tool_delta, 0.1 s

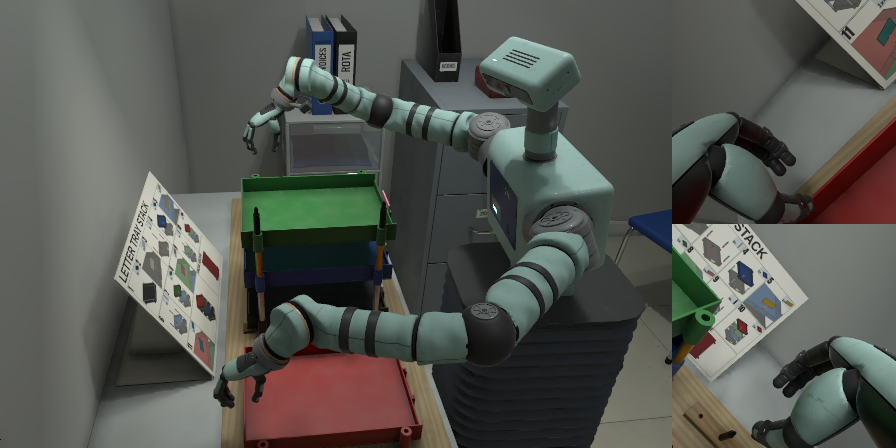R -163 594 1298, 1 100 -1, -98 1 -20, 34, tips 13 16 105, 18 62 106, 4 63 105. L -144 795 695, 0 100 0, 99 0 13, 29, tips 12 -18 104, 18 -60 105, 4 -60 105. Base. Camera 888, 1 53 85, 100 -3 0

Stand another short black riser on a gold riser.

R482516540499499503499t500500500 L500500500500500500500t500500500i500499500m500500500 B500500500
